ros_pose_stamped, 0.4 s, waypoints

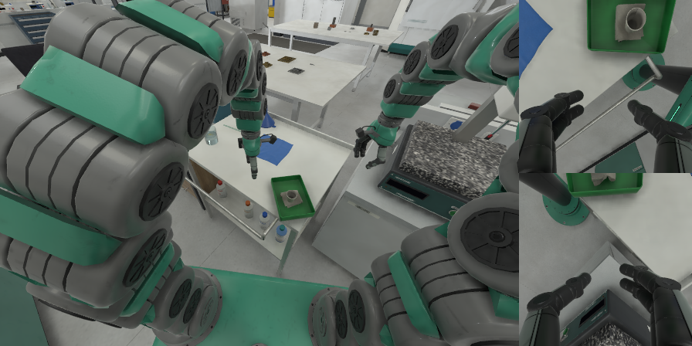R 511 -308 212, 0 0 -100, 97 26 0, 40, tips 0 -29 145, 12 28 146, -12 28 147. L 463 87 171, 0 -1 -100, -97 -26 0, 62, tips 0 40 146, 12 -39 147, -12 -39 147. Camera 28 9 639, 66 8 -75, 12 -99 0
right_pose: {position: {x: 0.5107, y: -0.3077, z: 0.2121}, orientation: {x: -0.608, y: -0.794, z: 0.001, w: 0.001}}
right_gripper: {position: 0.0397}
right_thumb: {thumb_x: 0.0000, thumb_y: -0.0290, thumb_z: 0.1453}
right_index: {index_x: 0.0115, index_y: 0.0277, index_z: 0.1465}
right_middle: {middle_x: -0.0115, middle_y: 0.0279, middle_z: 0.1466}
left_pose: {position: {x: 0.4631, y: 0.0868, z: 0.1711}, orientation: {x: 0.794, y: -0.609, z: 0.003, w: 0.005}}
left_gripper: {position: 0.0620}
left_thumb: {thumb_x: 0.0000, thumb_y: 0.0402, thumb_z: 0.1458}
left_index: {index_x: 0.0115, index_y: -0.0389, index_z: 0.1467}
left_middle: {middle_x: -0.0115, middle_y: -0.0389, middle_z: 0.1470}

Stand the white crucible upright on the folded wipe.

right_pose: {position: {x: 0.5108, y: -0.3077, z: 0.2121}, orientation: {x: -0.608, y: -0.794, z: 0.002, w: 0.001}}
right_gripper: {position: 0.0396}
right_index: {index_x: 0.0115, index_y: 0.0278, index_z: 0.1465}
right_middle: {middle_x: -0.0115, middle_y: 0.0286, middle_z: 0.1468}
left_pose: {position: {x: 0.4640, y: 0.0938, z: 0.1723}, orientation: {x: 0.794, y: -0.608, z: 0.001, w: 0.002}}
left_gripper: {position: 0.0621}
left_thumb: {thumb_x: 0.0000, thumb_y: 0.0404, thumb_z: 0.1458}
left_index: {index_x: 0.0115, index_y: -0.0392, index_z: 0.1468}
left_middle: {middle_x: -0.0115, middle_y: -0.0384, middle_z: 0.1470}
